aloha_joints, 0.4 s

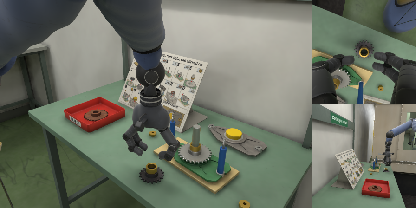R joints 56 135 -75 141 -66 7 32, 157 -658 80, 0 0 -100, 37 93 0, 47, tips 0 -36 158, 15 33 160, -15 33 160. Torso joints 588. Base. Camera -477 -731 562, 90 8 -44, 9 -100 0
[0.974, 2.364, -1.303, 2.466, -1.143, 0.118, 0.561, 0.31, 0.000, -0.036, 0.158, 0.015, 0.033, 0.160, -0.015, 0.033, 0.160, 0.588, 0.000, 0.000, 0.000]

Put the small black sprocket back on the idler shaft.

[0.977, 2.352, -1.334, 2.461, -1.129, 0.092, 0.554, 0.31, 0.000, -0.036, 0.158, 0.015, 0.034, 0.160, -0.015, 0.034, 0.160, 0.588, 0.000, 0.000, 0.000]
